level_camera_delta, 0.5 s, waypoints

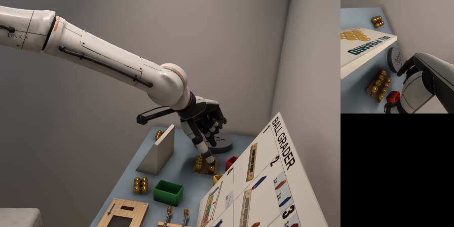R 138 422 788, 52 85 -10, 19 0 98, 61, tips 21 10 177, 22 123 178, 9 62 105, -14 57 94, -30 55 85. Base. Camera 484, 1 37 93, 100 -3 0

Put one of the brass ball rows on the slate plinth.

R503538499500501499499t500500500i500499500m500500500r500500500l500499500 B500500500
